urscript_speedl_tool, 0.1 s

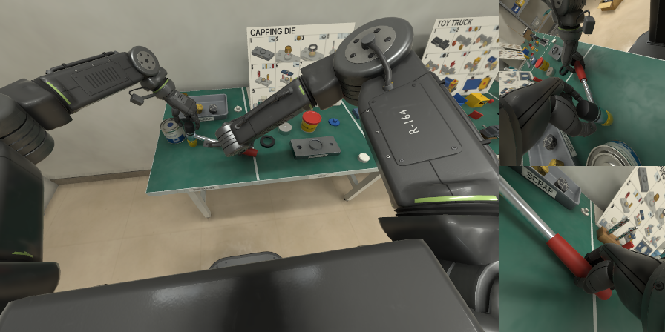R -31 491 380, 0 100 -1, 23 0 97, 0, tips 13 34 103, 19 47 104, 5 46 104, -9 36 46, -18 35 43. L -207 406 431, -14 99 3, -98 -14 12, 28, tips 12 -12 104, 12 -67 106, 6 -36 62, -8 -33 54, -18 -32 49. Base. Camera 505, 0 84 55, 100 0 0

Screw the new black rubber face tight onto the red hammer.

speedl(in_tool([0.000, 0.000, 0.000, 0.00, 0.00, 0.00]), a=5) # right
rq_move(255) # right
set_thumb([0.000, 0.000, 0.000]) # right
set_index([0.000, 0.000, 0.000]) # right
set_middle([0.000, 0.000, 0.000]) # right
set_ring([0.000, 0.000, 0.000]) # right
set_little([0.000, 0.000, 0.000]) # right
speedl(in_tool([-0.003, 0.001, 0.002, -0.04, -0.05, -1.52]), a=5) # left
rq_move(168) # left
set_thumb([0.000, 0.000, 0.000]) # left
set_index([0.000, 0.000, 0.000]) # left
set_middle([0.000, 0.000, 0.000]) # left
set_ring([0.000, 0.000, 0.000]) # left
set_little([0.000, 0.000, 0.000]) # left
set_base([0.000, 0.000, 0.00])
